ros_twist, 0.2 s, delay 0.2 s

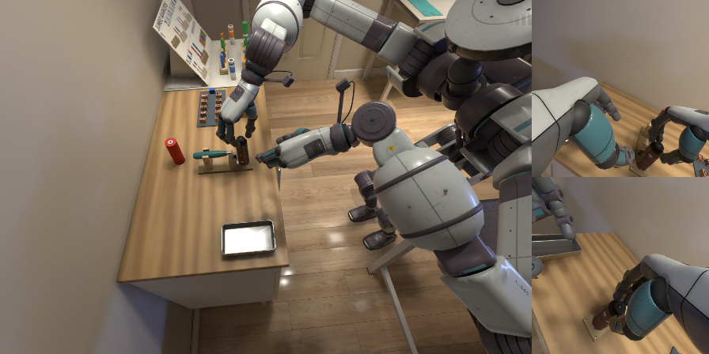R 784 -107 1012, -1 1 -100, 94 34 0, 30, tips 22 33 153, 34 83 155, 9 84 154. L 728 24 1077, 35 -68 -64, -89 -46 0, 36, tips 22 -20 154, 21 -97 155, 8 -55 93. Base. Camera 856 422 1556, -15 -55 -82, -96 29 -2

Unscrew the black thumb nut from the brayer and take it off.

right_twist: {linear: {x: 0.002, y: 0.000, z: -0.002}, angular: {x: 0.00, y: 0.02, z: -1.93}}
right_gripper: {position: 0.032}
right_thumb: {thumb_x: 0.000, thumb_y: 0.000, thumb_z: 0.000}
right_index: {index_x: 0.000, index_y: 0.000, index_z: 0.000}
right_middle: {middle_x: 0.000, middle_y: -0.021, middle_z: 0.000}
left_twist: {linear: {x: 0.000, y: 0.000, z: 0.000}, angular: {x: 0.00, y: 0.00, z: 0.00}}
left_gripper: {position: 0.036}
left_thumb: {thumb_x: 0.000, thumb_y: 0.000, thumb_z: 0.000}
left_index: {index_x: 0.000, index_y: 0.000, index_z: 0.000}
left_middle: {middle_x: 0.000, middle_y: 0.000, middle_z: 0.000}
cmd_vel: {linear: {x: 0.000, y: 0.000}, angular: {z: 0.00}}
